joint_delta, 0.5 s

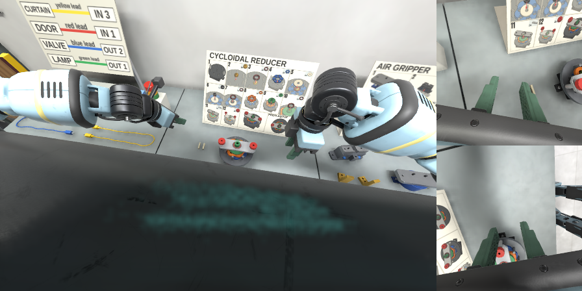R joints 73 41 -68 122 -102 104 165, 354 -164 1024, 0 0 -100, -100 -2 0, 36. L joints 100 63 -114 126 -131 45 52, 442 223 994, 53 -29 -79, -48 -87 0, 35. Torso joints 519. Base. Camera 76 11 1430, 53 9 -84, 17 -99 0

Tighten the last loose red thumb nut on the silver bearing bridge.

R500510504507508503499500 L500500500501500501501500
